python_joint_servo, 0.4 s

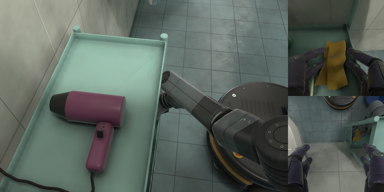R joints 113 30 -93 85 109 -100 -34, 680 -90 943, 0 0 -100, 0 100 0, 151, tips 22 -87 176, 22 87 176, -22 87 176, -22 -87 176. L joints 78 50 -112 103 -160 46 -3, 674 169 498, 72 -6 -70, -9 -100 0, 65, tips 22 42 176, 22 -42 176, -22 -42 176, -22 41 176. Torso joints 391. Camera 538 698 1356, 9 -58 -81, -99 -15 -1
right.servo_j([1.968, 0.520, -1.623, 1.480, 1.904, -1.746, -0.591])
right.gripper.move(0.151)
right.move_thumb(0.022, -0.087, 0.176)
right.move_index(0.022, 0.087, 0.176)
right.move_middle(-0.022, 0.087, 0.176)
right.move_ring(-0.022, -0.087, 0.176)
left.servo_j([1.359, 0.867, -1.948, 1.794, -2.800, 0.797, -0.045])
left.gripper.move(0.065)
left.move_thumb(0.022, 0.042, 0.176)
left.move_index(0.022, -0.042, 0.176)
left.move_middle(-0.022, -0.042, 0.176)
left.move_ring(-0.022, 0.041, 0.176)
torso.move(0.391)

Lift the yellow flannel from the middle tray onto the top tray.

left.servo_j([1.343, 0.858, -1.946, 1.779, -2.815, 0.792, -0.034])
left.gripper.move(0.051)
left.move_thumb(0.022, 0.036, 0.176)
left.move_index(0.022, -0.034, 0.176)
left.move_middle(-0.022, -0.034, 0.176)
left.move_ring(-0.022, 0.034, 0.176)
